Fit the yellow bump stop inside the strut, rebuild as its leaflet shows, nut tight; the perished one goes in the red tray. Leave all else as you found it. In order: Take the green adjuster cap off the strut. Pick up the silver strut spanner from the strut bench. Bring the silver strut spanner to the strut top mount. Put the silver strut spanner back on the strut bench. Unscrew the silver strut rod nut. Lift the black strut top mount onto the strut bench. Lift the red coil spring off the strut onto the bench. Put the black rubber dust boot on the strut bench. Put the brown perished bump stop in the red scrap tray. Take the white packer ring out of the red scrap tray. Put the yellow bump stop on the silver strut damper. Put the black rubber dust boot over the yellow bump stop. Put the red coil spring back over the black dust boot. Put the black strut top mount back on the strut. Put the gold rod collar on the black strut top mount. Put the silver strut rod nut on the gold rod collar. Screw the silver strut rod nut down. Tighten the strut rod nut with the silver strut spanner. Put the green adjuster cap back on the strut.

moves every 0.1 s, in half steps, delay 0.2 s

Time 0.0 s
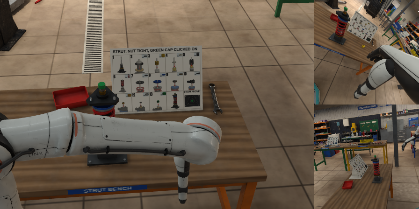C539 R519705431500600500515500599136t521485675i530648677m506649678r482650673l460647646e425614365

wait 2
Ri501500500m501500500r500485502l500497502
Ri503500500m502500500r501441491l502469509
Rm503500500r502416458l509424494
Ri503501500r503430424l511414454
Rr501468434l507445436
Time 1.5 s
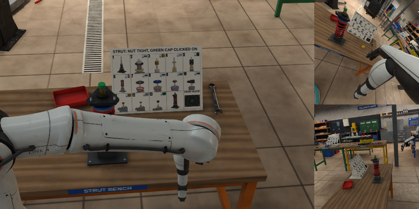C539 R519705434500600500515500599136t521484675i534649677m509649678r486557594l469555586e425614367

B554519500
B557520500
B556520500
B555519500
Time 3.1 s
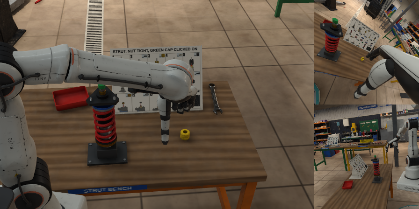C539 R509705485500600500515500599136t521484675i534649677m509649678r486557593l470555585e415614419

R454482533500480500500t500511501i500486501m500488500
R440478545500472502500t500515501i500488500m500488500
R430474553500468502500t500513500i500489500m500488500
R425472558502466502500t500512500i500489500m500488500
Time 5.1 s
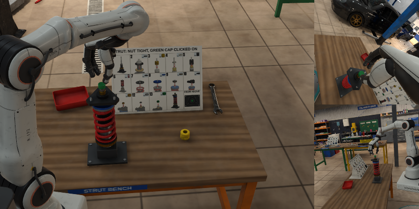C539 R450693530497600498429499571039t522536676i533597677m509597677r486557592l470556584e421615429

R500500498t500502500i500499500m500498500
R503514496t500505499i500497499m500497499r500500499l501500499
R505528495500498500500t500502500i500498500m500498500r500501500
R505538497
R502538498r500500501
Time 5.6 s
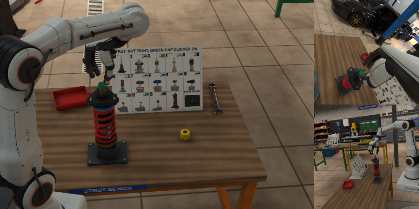C539 R451694530497600498429499571040t522536676i533598678m509598678r486557594l470556585e421615428

R500522498
hold
hold
Rt500503500i500497500m500497500
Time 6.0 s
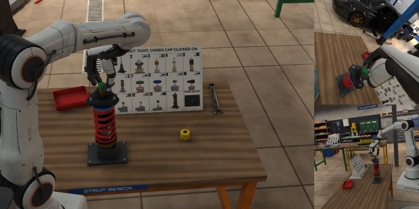C539 R451702530496600498428499570040t521536677i533597678m509597678r486557594l470556584e422616430

Rt500505500i500495500m500495500
Rt500505500i500494500m500495500
Rt500505500i500494500m500495500
Rt500504500i500494500m500495500
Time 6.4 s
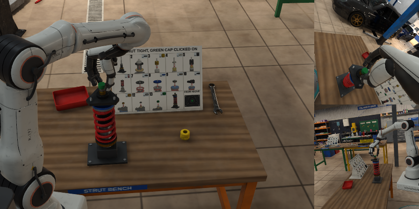C539 R451701530497600498428499570034t521538677i533594678m509595678r486557594l470556584e422615430

Rt500504500i500494500m500495500
Rt500504500i500494500m500495500
Rt500504500i500494500m500495500
Rt500499500i500499499m500495500
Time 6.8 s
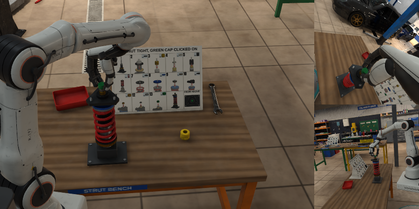C539 R451701530497600498429499570022t522544677i534587678m509588678r486557594l470556584e422615430

Rt500502499i500497499m500499499
Rt501517495i498490497m500493497r500500498l500500499
Rt503532489i497483494m500487493r500500496l500500496
Rr500500496l501500496
Ri497484494m499487494r500500496l501501496
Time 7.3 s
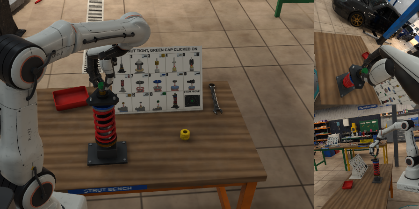C539 R451701530497600498428499570019t522545677i534585678m509585678r486557594l470556584e422615430

R500498498t503533487i496482493m499485493r500500496l501501496
Rt504537485i496481492m499483492r500500496
R500496498t504540483i495479491m499482491r500501496l500501497
Rr500501496l500501497
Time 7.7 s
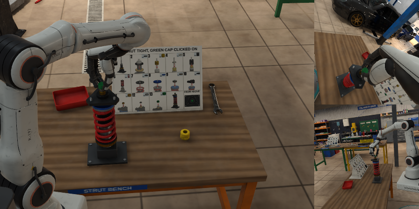C539 R451702530497600498429499570014t522547676i534583678m509584677r486557588l470557579e422615430

Rr499501496l500501497
R500496498r499501496l500501497
hold
R500490498r500502498l500501498
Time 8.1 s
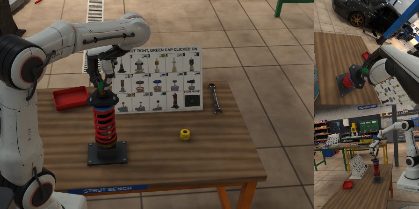C539 R451702530497600498429499570014t522548676i533583678m509584677r486558583l470558575e422615430

R500478498
R502458498
R506444499t504533487i497482493m499484492r499502499l500501499
R530452504500496500500t504528490i498485495m499487494
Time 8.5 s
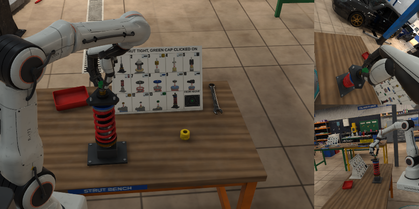C539 R451700530497600498429499570014t521548676i533583678m509584677r486559580l469559572e422615429

R565484511500492500500t504530489i498484494m499486493
R591522515500492502500t505534487i497482494m500484493l501500500
R597546514498492502500t506537485i495479492m500483492
R594562511498490500500t507538484i494478491m500483492
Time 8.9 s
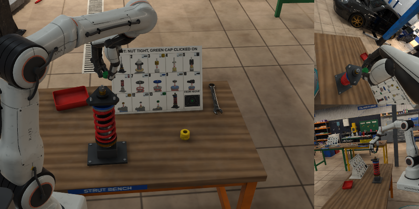C539 R458691531497600499426499568013t520549676i535583678m508583677r485561579l468560571e425616432

R590574510500490498500m499482491
R580580508500494498500
R570588508500494498500
R558592508500494498500
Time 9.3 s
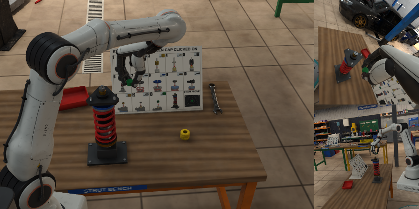C539 R478703534496600498422498563012t520549676i534583678m508583677r485561579l469560572e440623445

R550598506500494498500
R542602505
R532606503502496498500
R527608499
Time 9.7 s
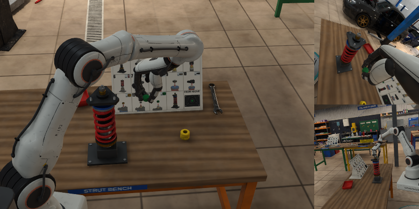C539 R492723536496600497419498559012t520550676i534583678m507583677r485561579l469560572e452632454

R523606499501498496500
R518606500
R512606500
R506612499502498498500
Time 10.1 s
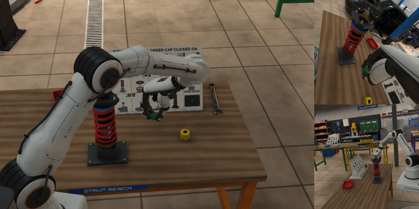C539 R499746536496600497418498557012t520550676i534583678m507583677r485561579l469560572e461641460

R506612499
R504602499t508537484i495476490l500499501
R502586498
R500562498
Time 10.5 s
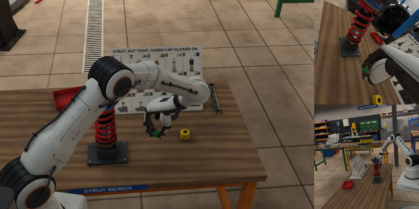C539 R501770537496600497417498556012t520550676i534583678m507583677r485561579l469560572e469652466

R498544498
R498526500t503520494i498488496m501491497
R498510500t499500500i500499500m500500501
Rt500499500i500501500m500501500
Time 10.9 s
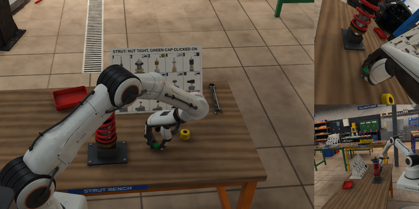C539 R502785536496600497417498556012t521549676i534584678m507582677r485561579l468559572e472660469

Rt500499500i499502500m499501499
Rt500499500i499502500m500502499
Rt500498500i499502500m500502500
Rt500490500i499510499m501510500r500497504l501498503
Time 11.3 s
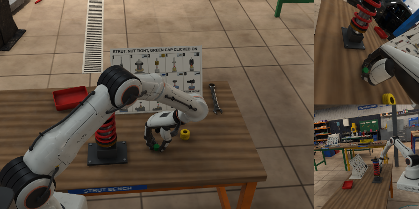C539 R502786537497600498417498556016t521547676i534586679m507584677r485561579l468559572e473661469

Rt500487500i500512499m502512500r501496505l501497505
Rt501487501r500500507l501497508
Rt501490501i500502500m501502501r500499505l501500505
Ri500498500l501500503
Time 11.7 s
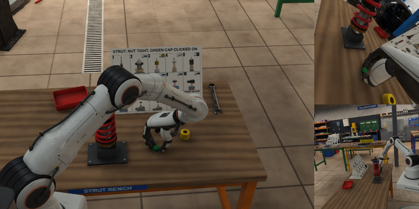C539 R502786537497600498417499556031t521541675i533594678m508594677r486558583l469557575e473661469

Rt500495501i500497500r500500503l501500502
Rt500498501r500499506l501499505
Rt500507499i500497499m500496498r500500504l501499503
Rt501520496i499492498m500491497r500500499l501500499
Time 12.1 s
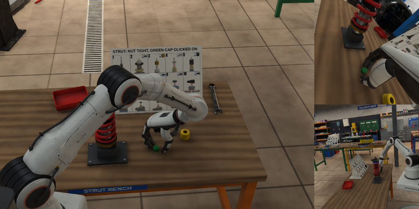C539 R502786537497600498417499556040t522534676i533596678m509596678r486558588l469556581e472660469

R496492497t502531492i498487497m500486495r500500496l501501496
R496474497t502523494m500490497r500500496
R496448497500496500500t499487504i501506502m500508503r500500503l500500503
R498426498500488500500t499483504m500511504r500500503l500500503
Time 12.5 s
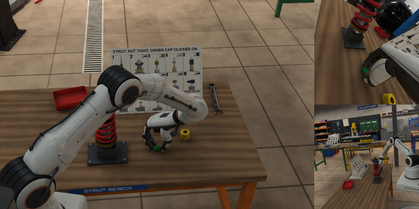C539 R502786537497600498417499556017t522550673i533590677m509587675r486557590l470556582e472660469

R498412500500480500500t499482503i501507501m500511503r500500503
R498406500500476500500t499494501i500502500m500503501r500500502l500500501
R498416502498478502500t500501500
R498438500498484502500t500504500i500498500m500498500
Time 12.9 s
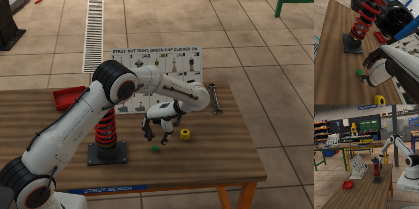C539 R502772536498600499413499549039t521536677i534596678m509597679r486557592l470556583e469654467

R498464500498492502500t500503499m500498499
R498484500
hold
hold
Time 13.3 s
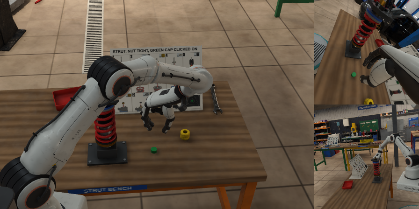C539 R502758537498600498408499539037t521537677i534595678m509596678r486557593l469556584e467651466

hold
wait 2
R498496500500498500500
hold
hold
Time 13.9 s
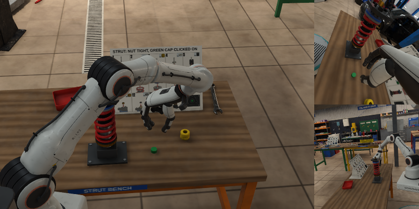C539 R502758537497600497408498539036t521538676i534595678m509595678r486557593l469556584e467652467

R498498498
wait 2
B501496500
B504490500
B507482500
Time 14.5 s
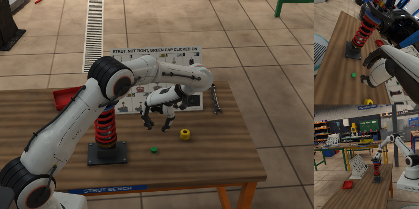C539 R501758537497600497407498538036t521538676i534595678m509595678r486557593l469556584e467652467

B509475500
B511469500
B514462501
B517456501
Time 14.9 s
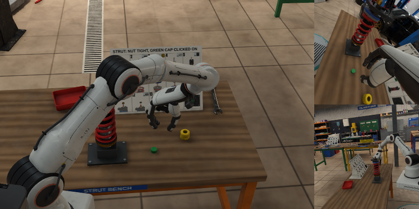C539 R509758538497600497407499538036t521538676i534595678m509595678r486557593l469556584e474652469

B519450500
B520446500
B521442501
B522439501
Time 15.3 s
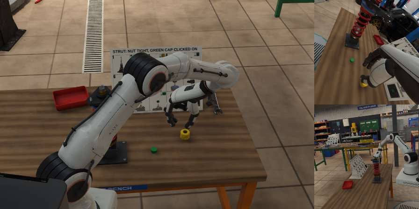C539 R528758542497600497407499538036t521538676i534595678m509595678r486557593l469556584e494652473

B524435500
B525434500
B525433501
B524434501
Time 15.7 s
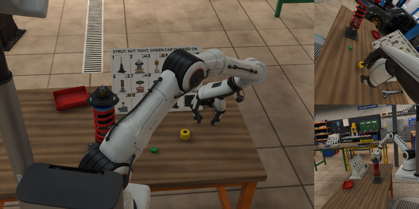C539 R555758548497600497407499537036t521538676i534595678m509595678r486557593l469556584e521652478

B525433500
B525435500
B524436501
B522439501
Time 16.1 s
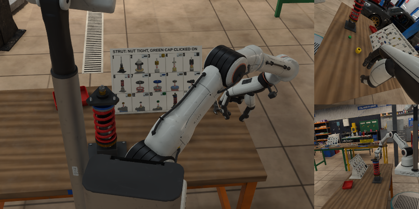C539 R585758555497600497407498537036t521538676i534595678m509595678r486557593l469556584e551652485

B521443500
B519448500
B517453501
B515459501
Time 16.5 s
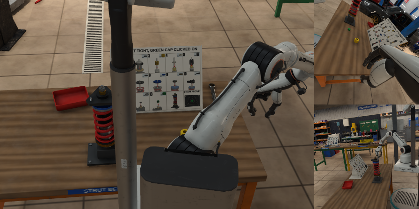C539 R613758561497600497407498537036t521538676i534595678m509595678r486557593l469556584e579652491

B513466500
B510472500
B508479500
B505487500
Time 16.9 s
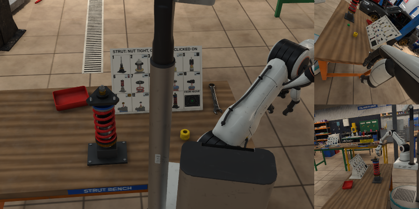C539 R631758565497600497407498537036t521538676i534595678m509595678r486557593l469556584e597652495

B502494500
hold
hold
hold
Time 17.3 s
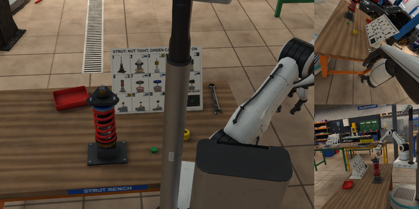C539 R638758567497600497407498537036t521538676i534595678m509595678r486557593l469556584e604652497

hold
Rt500499500i500502500
Rt500490502i499513502m499492495
Rt500473503i496530503m498474473
Rt500462501i491542500m499469450
